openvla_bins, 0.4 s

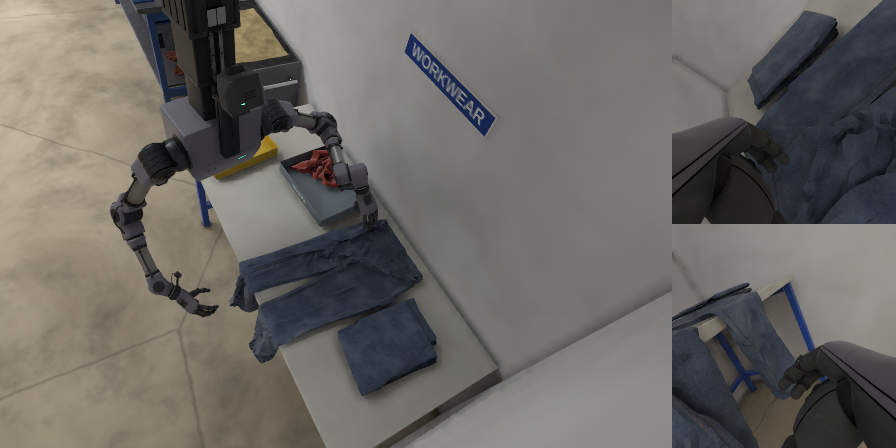R -533 322 1785, 66 2 75, 48 76 -44, 73, tips 15 2 125, 24 90 125, 5 91 125, -15 91 122, -37 89 109. L 109 -33 1823, -8 42 90, -47 -82 34, 78, tips 15 0 125, 25 -93 126, 5 -94 125, -15 -94 122, -37 -89 109. Base. Camera 2415, 16 -56 -81

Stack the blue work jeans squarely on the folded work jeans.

138 129 140 132 135 124 194 128 128 128 128 128 128 128 128 128 128 128 128 128 128 128 156 131 172 143 122 131 207 128 128 128 128 128 128 128 128 128 128 128 128 128 128 128 128 128 128
